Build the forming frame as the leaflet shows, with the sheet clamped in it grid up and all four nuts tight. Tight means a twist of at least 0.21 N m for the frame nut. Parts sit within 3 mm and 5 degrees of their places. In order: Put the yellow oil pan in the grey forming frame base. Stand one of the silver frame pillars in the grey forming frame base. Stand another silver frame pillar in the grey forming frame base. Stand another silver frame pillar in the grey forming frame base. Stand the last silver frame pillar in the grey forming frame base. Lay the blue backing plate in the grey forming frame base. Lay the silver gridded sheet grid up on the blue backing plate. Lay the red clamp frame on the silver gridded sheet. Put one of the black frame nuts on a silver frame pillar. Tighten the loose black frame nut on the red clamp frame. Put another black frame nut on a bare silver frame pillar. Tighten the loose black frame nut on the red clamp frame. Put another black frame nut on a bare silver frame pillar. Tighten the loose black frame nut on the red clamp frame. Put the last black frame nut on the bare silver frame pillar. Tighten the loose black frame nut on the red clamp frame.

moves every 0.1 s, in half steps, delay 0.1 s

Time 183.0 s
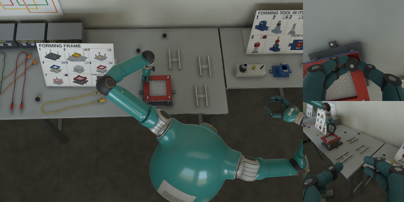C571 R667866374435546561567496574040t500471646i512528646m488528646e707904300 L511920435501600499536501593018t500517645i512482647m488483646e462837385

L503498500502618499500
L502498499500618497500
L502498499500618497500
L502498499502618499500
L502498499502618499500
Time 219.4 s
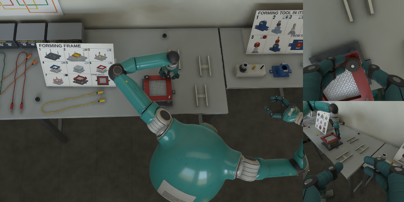C571 R667867374435546561567496574040t500471646i512528646m488528646e707904300 L543920435500600499597500477032t500525645i512476647m488476646e473859411

L500500503501384502500
L500498503501384502500
L498500501500384500500
L497502500500384500500
L497500500498384501500
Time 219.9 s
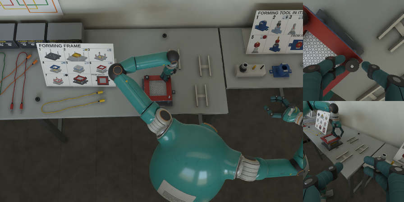C571 R667866374435546561567496574040t500471646i512528646m488528646e707904300 L543920436501600499564500577032t500525645i512476647m488476646e473858411

L498500501498384501500
L498500501500384503500
L497500500500382503500
L499500498501382502500
L497500497500384500500e498490494
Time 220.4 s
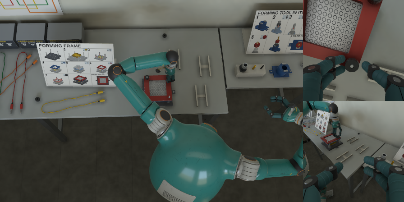C571 R667866374435546561567496574040t500471646i512528646m488528646e707904300 L542920436500600500461500592032t500525645i512476647m488476646e472858410

L497500497500384500500
L499500498500384500500
L500500497498392501500
L502500499498432501500
L500500500500476500500
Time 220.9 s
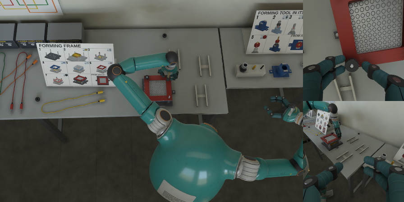C571 R667866374435546561567496574040t500471646i512528646m488528646e707904300 L542920435500600501400500509032t500525645i512476647m488476646e472857410

hold
hold
Lt500496500i500505500m500504500
L500500500500502500500t500489500i500511500m500511500
L500500500500504500500t500496499i500503499m500503499
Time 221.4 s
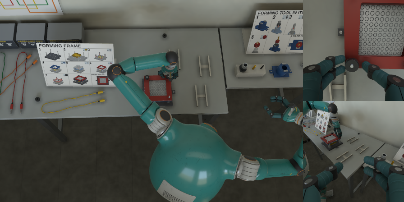C571 R667866374435546561567496574040t500471646i512528646m488528646e707904300 L542920435500600501400500498031t500524645i512476647m488477646e472857410

L500500500500504500500t500498500i500501500m500501500
L500500500500508500500t500497499i500504499m500504499
L500500500500518500500t500490497i500510497m500509498
L500500503500556500500t500485494i500514495m500512496
L500500503500596500500i500512496m500512496
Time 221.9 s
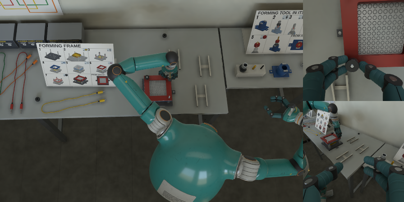C571 R667866374435546561567496574040t500471646i512528646m488528646e707904300 L542920435500600501400500507020t500518645i512482647m488481646e472857410

L500500503502614499500
L501500502502618499500e503496500
L501500502500618500500
L501500502499618498500
L501500502499618498500
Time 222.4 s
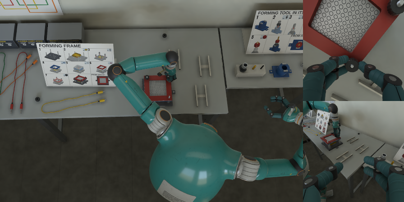C571 R667866374435546561567496574040t500471646i512528646m488528646e707904300 L542920436500600500453500588018t500517645i512483646m488482646e472857410

L503500500502618499500
L503500500502618499500
L502500499500620500500
L502500499500620500500e503498500
L502500499500618497500
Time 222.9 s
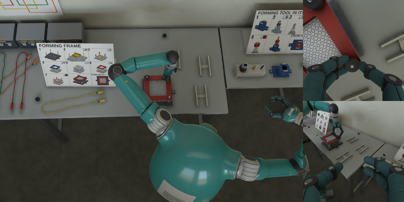C571 R667866374435546561567496574040t500471646i512528646m488528646e707904300 L543920436500600499559501581018t500517645i512483646m488482646e473859411

L500498497500618497500
L500500497499618498500
L500500497500618500500
L499500498502618499500
L497500497500618497500
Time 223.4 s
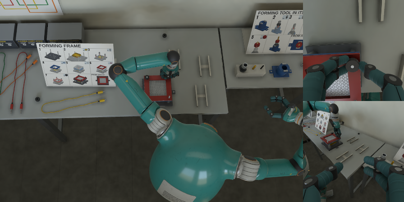C571 R667867374435546561567496574040t500471646i512528646m488528646e707904300 L543920435499600499598501483018t500518645i512483646m488483646e473859412

L497500497499618498500e499498498
L497500497500618500500
L496500498500618500500
L497500500499618498500
L497500500499618498500
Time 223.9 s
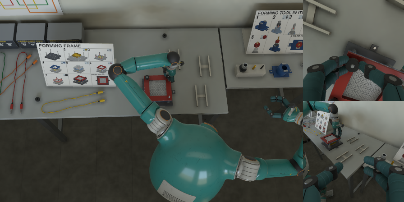C571 R667867374435546561567497574040t500471646i512528646m488528646e707904300 L543920435499600500528501404018t500518645i512483646m488483646e473860411

Re501500502 L496500501499620498500e496492495
L496500501500620500500
L496500501502618499500
L496500501500608497500
L498500501500568500500
